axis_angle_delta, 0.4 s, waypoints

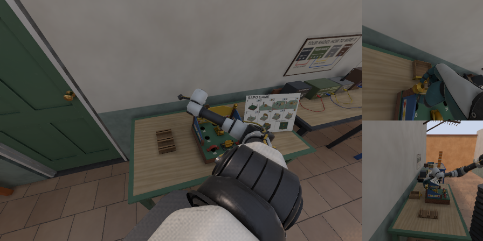R 410 -577 214, 0 0 -100, 54 -84 0, 19, tips 13 23 125, 18 69 126, 6 45 69, -10 42 62, -22 41 56. Base. Head -46 46. Camera 48 -64 772, 48 -50 -72, -72 -70 0

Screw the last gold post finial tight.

position: 0.0 0.0 0.1; rotation: 0.72 -0.11 -0.69 0.8; gripper: 0.2; thumb: -1.1 1.2 -0.1; index: 1.1 -1.3 -0.2; middle: 0.0 0.0 0.0; ring: 0.0 0.0 0.0; little: 0.1 0.0 -0.1
base: 0.0 0.0 0.0
